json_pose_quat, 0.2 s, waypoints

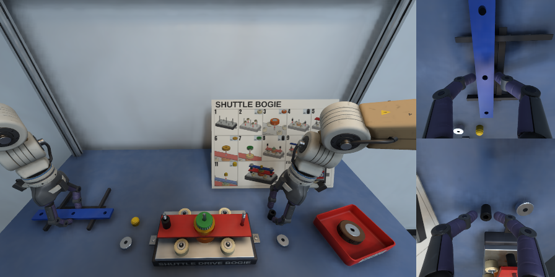R 408 -191 31, 0 21 -98, -100 -1 0, 27, tips 0 -22 146, 0 22 147. L 413 391 23, 0 -5 -100, 100 2 0, 30, tips 0 23 146, 0 -24 146. Base. Camera 113 0 506, 81 -1 -59, -1 -100 0
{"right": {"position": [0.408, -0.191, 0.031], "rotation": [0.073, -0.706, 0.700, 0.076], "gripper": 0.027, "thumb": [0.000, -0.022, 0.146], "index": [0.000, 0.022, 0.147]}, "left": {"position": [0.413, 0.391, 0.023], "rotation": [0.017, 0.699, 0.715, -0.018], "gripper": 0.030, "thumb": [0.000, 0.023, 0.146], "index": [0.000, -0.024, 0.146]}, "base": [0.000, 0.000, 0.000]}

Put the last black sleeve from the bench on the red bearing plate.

{"right": {"position": [0.408, -0.191, 0.023], "rotation": [0.074, -0.709, 0.697, 0.075], "gripper": 0.018, "thumb": [0.000, -0.016, 0.146], "index": [0.000, 0.017, 0.147]}, "left": {"position": [0.413, 0.392, 0.023], "rotation": [0.018, 0.698, 0.715, -0.018], "gripper": 0.012, "thumb": [0.000, 0.019, 0.146], "index": [0.000, -0.019, 0.146]}, "base": [0.001, 0.000, 0.000]}
